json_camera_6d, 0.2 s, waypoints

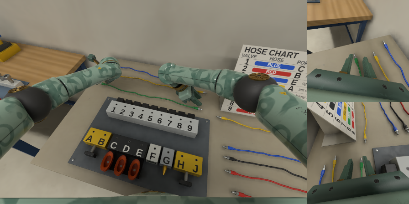R 208 -8 654, 70 49 51, -13 80 -59, 30. L -272 -128 745, -49 1 87, 72 -56 42, 30. Base. Head 0 53. Camera 584, 0 -60 -80
{"right": {"position": [0.208, -0.008, 0.654], "rotation": [0.698, -0.351, -0.624, -0.129, 0.795, -0.592], "gripper": 0.030}, "left": {"position": [-0.272, -0.128, 0.745], "rotation": [-0.491, -0.830, -0.264, 0.719, -0.558, 0.415], "gripper": 0.030}, "base": [0.000, 0.000, 0.000], "head": [-0.002, 0.928]}

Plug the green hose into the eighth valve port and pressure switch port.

{"right": {"position": [0.206, 0.005, 0.670], "rotation": [0.699, -0.351, -0.623, -0.129, 0.796, -0.592], "gripper": 0.030}, "left": {"position": [-0.275, -0.120, 0.770], "rotation": [-0.491, -0.830, -0.264, 0.718, -0.558, 0.416], "gripper": 0.035}, "base": [0.000, 0.000, 0.000], "head": [-0.002, 0.928]}
